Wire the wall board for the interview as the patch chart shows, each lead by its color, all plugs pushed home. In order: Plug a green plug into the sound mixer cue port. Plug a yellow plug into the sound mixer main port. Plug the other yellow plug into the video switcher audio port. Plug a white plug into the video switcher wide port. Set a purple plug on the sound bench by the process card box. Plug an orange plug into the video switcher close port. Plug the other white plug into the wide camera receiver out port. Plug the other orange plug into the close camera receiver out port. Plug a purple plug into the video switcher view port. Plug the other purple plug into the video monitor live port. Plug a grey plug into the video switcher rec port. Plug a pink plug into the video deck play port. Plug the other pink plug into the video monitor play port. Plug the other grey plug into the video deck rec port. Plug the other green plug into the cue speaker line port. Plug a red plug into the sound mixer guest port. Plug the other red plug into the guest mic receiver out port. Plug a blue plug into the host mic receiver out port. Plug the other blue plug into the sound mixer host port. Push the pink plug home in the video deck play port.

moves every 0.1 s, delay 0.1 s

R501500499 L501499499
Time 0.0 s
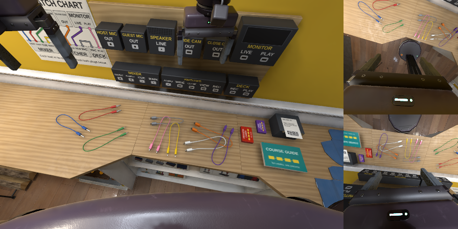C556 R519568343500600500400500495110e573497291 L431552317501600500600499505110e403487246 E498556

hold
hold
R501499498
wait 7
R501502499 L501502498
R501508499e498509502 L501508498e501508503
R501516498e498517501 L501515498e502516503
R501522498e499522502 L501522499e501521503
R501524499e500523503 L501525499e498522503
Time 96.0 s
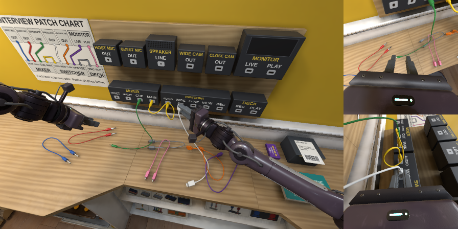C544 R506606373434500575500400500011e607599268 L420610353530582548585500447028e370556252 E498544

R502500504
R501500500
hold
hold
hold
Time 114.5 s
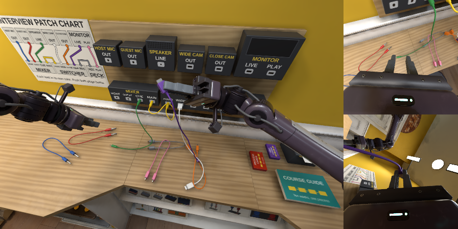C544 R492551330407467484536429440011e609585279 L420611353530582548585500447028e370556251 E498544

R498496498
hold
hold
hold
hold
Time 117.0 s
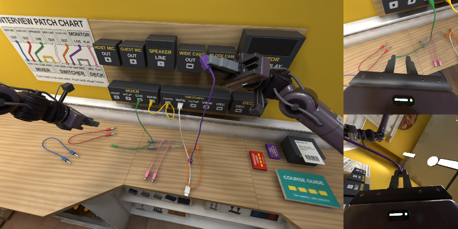C544 R518537333407465487536430438011e619578268 L420610353530582548585500447028e369556251 E498544

R523500510499503499500e505493494
R522501510499504499500
R521500509499504499500
R522500509499504499500
R522500510499504499500
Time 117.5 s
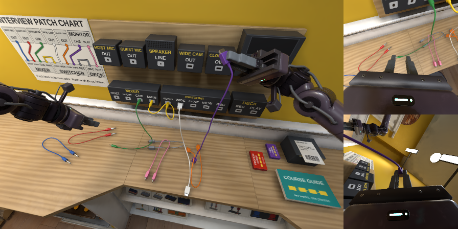C544 R530537339406466494530428437011e622574263 L420610353530582548585500447028e369556251 E498544

R522500511499504500500
R522500510499503500500
R522500510499503499500
R522501510498504499500
R521501509499504499500
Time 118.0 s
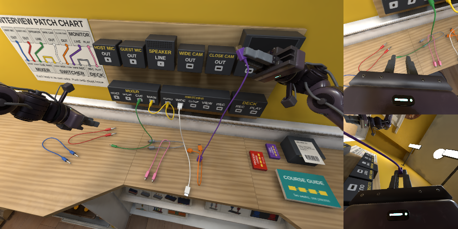C544 R543537346405468501525426437011e623573261 L420610353530582548585500447028e369556251 E498544

R521501509499504499500
R517500507499503499500
R511500503
R505499501500501500500
hold
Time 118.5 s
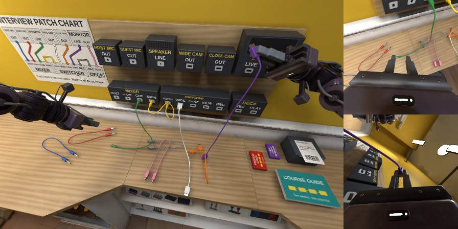C544 R552538351405469507520425437011e624571260 L420610353530582548585500447028e369556251 E498544

hold
hold
hold
hold
R499499498
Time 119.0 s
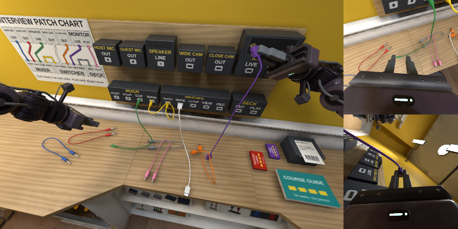C544 R553538351405469508519425437011e624571260 L420610353530582548585500447028e369556251 E498544

R498499497
hold
hold
hold
hold
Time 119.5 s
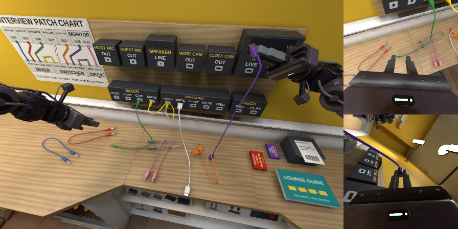C544 R552538351405469508519425437011e624571260 L420610353530582548585500447028e369556251 E498544

hold
hold
hold
hold
hold
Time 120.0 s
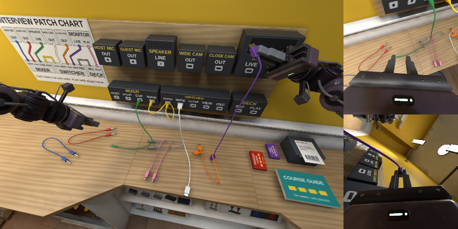C544 R552538351405469508519425437011e624571260 L420610353530582548585500447028e369556251 E498544

hold
hold
hold
hold
R502500494
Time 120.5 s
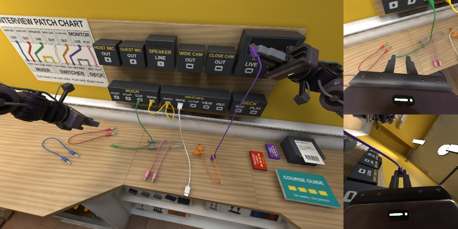C544 R552538351405469508519425437011e624571260 L420610353530582548585500447028e369556251 E498544

R504500489
R507500483
R510499480
R514500482
R518501486
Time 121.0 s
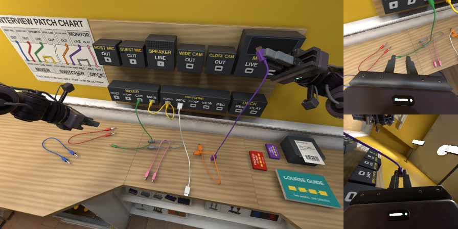C544 R555538345405469508519425437011e626569253 L420610353530582548585500447028e369556251 E498544

R521503490
R522504492e500507493
R522503493
R522502493
R522502492e498509494
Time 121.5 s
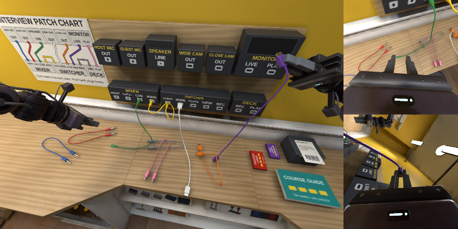C544 R566540341405469508519425437011e627569248 L420610353530582548585500447028e369556251 E498544

R520502491
R515501492
R510501495
R505500497
hold
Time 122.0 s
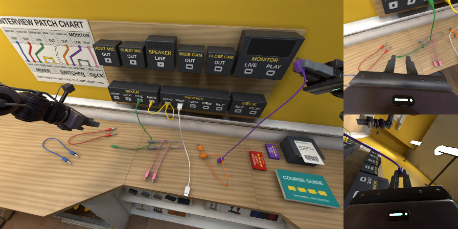C544 R576542339405469508519425437011e627573245 L420611353530582548585500447028e369556251 E498544

hold
R499499497
hold
hold
hold
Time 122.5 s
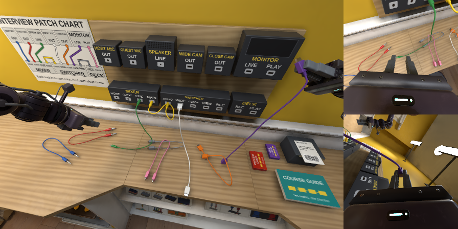C544 R577542338405469508519425437011e627573245 L420611353530582548585500447028e369556251 E498544

hold
hold
hold
hold
hold
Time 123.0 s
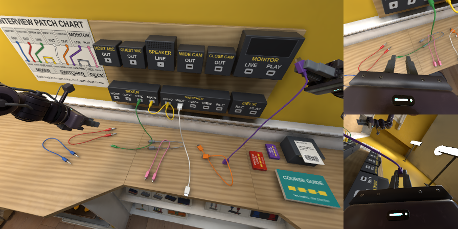C544 R577542338405469508519425437011e627573245 L420611353530582548585500447028e369556251 E498544

hold
hold
hold
hold
hold
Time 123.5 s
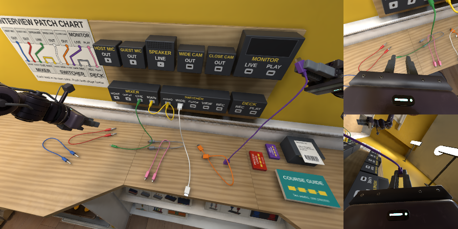C544 R577542338405469508519425437011e627573245 L420611353530582548585500447028e369556251 E498544

hold
hold
hold
hold
R497500499498501499500e500501499
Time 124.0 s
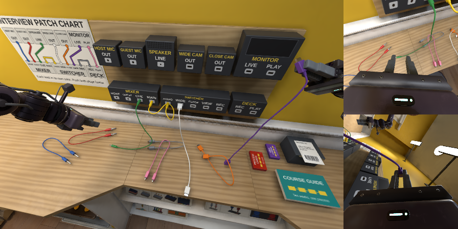C544 R577542338405469508519425437011e627573245 L420611353530582548585500447028e369556251 E498544

R494501500496502498500
R489503500493504497500
R486503501490505496500e502493490
R484504501489506496500
R485503501490506496500
